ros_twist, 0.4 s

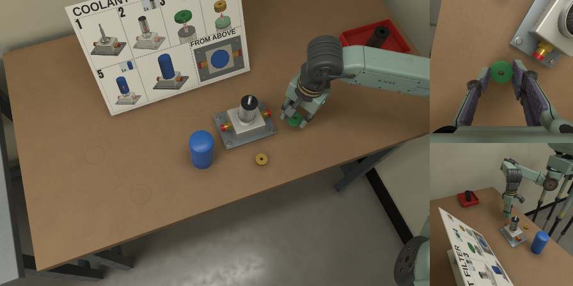R 646 145 61, 0 0 -100, 76 64 0, 39. Base. Camera 260 433 883, 38 -7 -92, -16 -99 1

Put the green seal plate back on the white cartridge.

twist: {linear: {x: 0.013, y: 0.070, z: 0.201}, angular: {x: 0.01, y: -0.01, z: 1.34}}
gripper: {position: 0.030}
cmd_vel: {linear: {x: 0.000, y: 0.000}, angular: {z: 0.000}}
